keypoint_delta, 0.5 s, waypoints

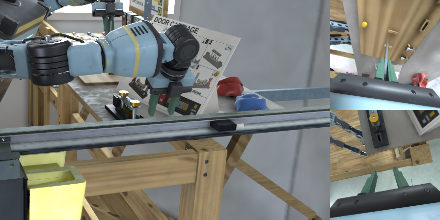R 26 447 1358, -15 93 34, 91 0 41, 45. L -179 398 2065, 14 94 -31, 91 0 42, 6. Base. Camera 555, 2 31 95, 100 -8 0

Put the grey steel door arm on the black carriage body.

R500500500 L513490310494500497505499502 B500500500
